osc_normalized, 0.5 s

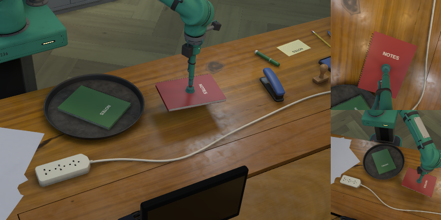R 644 453 81, 0 0 -100, 96 27 0, 0. Camera 1750 -346 1148, -64 41 -65, 51 86 4

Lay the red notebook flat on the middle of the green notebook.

[-0.280, -0.533, 0.023, -0.004, 0.002, -0.373, 1.00]
